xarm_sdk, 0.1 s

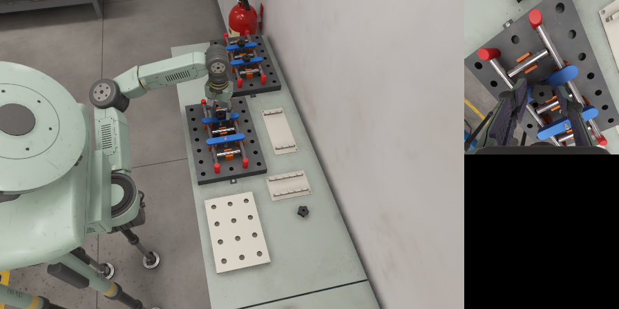R 576 335 101, 0 0 -100, 85 -53 0, 48. Base. Camera 462 -431 1006, 11 54 -84, 98 -20 0
arm.set_servo_cartesian([575.9, 335.4, 101.2, 179.9, 0.0, 58.0])
arm.set_gripper_position(343)
base.move(0.0, 0.0, 0.0)

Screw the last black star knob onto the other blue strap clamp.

arm.set_servo_cartesian([575.9, 335.4, 104.2, 179.9, 0.0, 58.1])
